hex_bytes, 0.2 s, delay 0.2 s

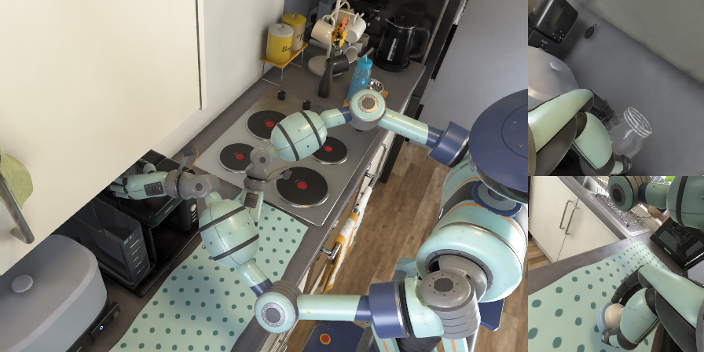R 36 989 732, -2 100 1, -22 0 -98, 43, tips 15 18 124, 21 74 125, 4 78 125, -13 70 122. L -287 752 733, -63 24 74, 76 0 65, 51, tips 14 -14 124, 21 -80 125, 4 -80 125, -13 -79 121. Camera 1985, 5 72 69, 100 -7 0

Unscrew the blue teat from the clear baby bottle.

7FE8178D480280981EB4E7F47DE81980181880D80080D80180A80E8017D480081780D80280B9D5800800800800800800800800800800800800
